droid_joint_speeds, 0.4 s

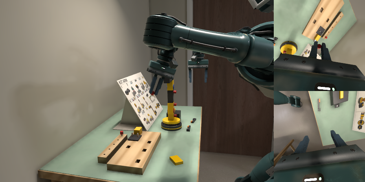R joints 121 56 -119 109 -75 82 -60, 431 -269 981, 0 0 -100, 95 30 0, 74. L joints 108 37 -101 111 83 -93 25, 466 171 994, 28 24 -93, 69 62 36, 14. Torso joints 362. Base. Camera 3 922 1164, 58 -79 -18, -81 -58 -5

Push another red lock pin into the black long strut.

[0.00, 0.00, 0.00, 0.00, 0.00, 0.00, 0.00, 0.33, -0.03, -0.15, 0.17, 0.26, 0.05, 0.07, 1.08, 1.00, 0.001, 0.000, 0.000, 0.000]
